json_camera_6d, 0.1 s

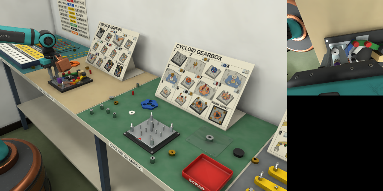R -521 -111 1397, 0 86 50, 66 -38 65, 23. Base. Camera 1498, 0 -87 -50
{"arm": {"position": [-0.521, -0.111, 1.397], "rotation": [-0.751, -0.331, 0.571, 0.660, -0.380, 0.648], "gripper": 0.023}, "base": [0.000, 0.000, 0.000]}

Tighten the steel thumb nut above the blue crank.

{"arm": {"position": [-0.521, -0.112, 1.396], "rotation": [-0.237, -0.488, 0.840, 0.972, -0.123, 0.203], "gripper": 0.000}, "base": [0.000, 0.000, 0.000]}
